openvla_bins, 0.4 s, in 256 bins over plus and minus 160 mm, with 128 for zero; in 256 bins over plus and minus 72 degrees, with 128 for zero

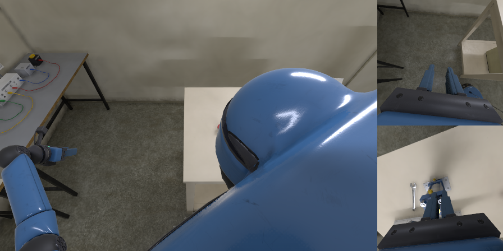R 506 48 858, 0 61 79, -99 -8 7, 12. L -521 112 762, 9 6 99, 99 12 -10, 30. Base. Head -48 52. Camera 876, 0 -62 -79

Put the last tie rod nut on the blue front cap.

123 125 130 128 180 195 0 128 128 128 128 128 128 82 128 128 128 128 128
